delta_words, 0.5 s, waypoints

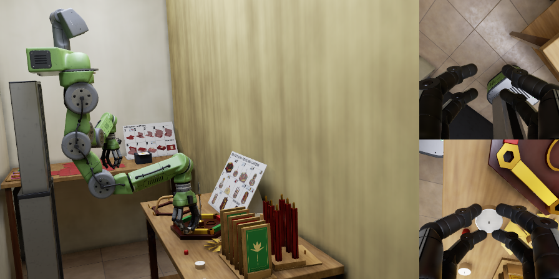R -118 572 1582, 5 100 -8, 84 0 55, 17, tips 19 -16 146, 18 17 146, -18 11 146, -18 -11 145. L -568 442 2289, -1 100 -1, 89 0 -46, 30, tips 18 23 147, 18 -23 147, -18 -23 147, -18 23 147. Base. Camera 642, -1 14 99, 100 6 0

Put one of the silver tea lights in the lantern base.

R left 23 up 5 away 117 tipnear 2 ccw 13 tipright 2 close 15t499508496i501488496m501494498r501506498 L right 0 open 1t500500500i500500500m500500500r500500500 B500500500
